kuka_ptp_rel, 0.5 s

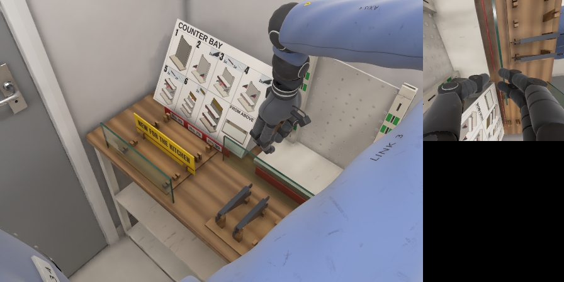R joints 111 18 -122 103 -58 12 9, 757 -12 196, 4 4 -100, -96 27 -2, 16, tips 0 -20 176, 15 18 178, -15 18 178. Torso joints 681. Camera 152 -312 934, 50 43 -75, 65 -76 0

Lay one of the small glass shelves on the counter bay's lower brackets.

PTP_REL {A1 -0.63, A2 -1.41, A3 -2.05, A4 1.15, A5 0.58, A6 -0.19, A7 -10.13}
